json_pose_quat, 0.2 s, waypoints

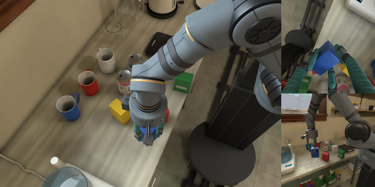R 367 -375 180, 1 0 -100, 92 -39 1, 54. Camera 625 -263 885, -46 -23 -85, -42 91 -2
{"arm": {"position": [0.367, -0.375, 0.180], "rotation": [0.003, 0.833, 0.554, 0.003], "gripper": 0.054}}

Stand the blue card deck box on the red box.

{"arm": {"position": [0.334, -0.380, 0.199], "rotation": [-0.002, 0.874, 0.487, 0.000], "gripper": 0.052}}
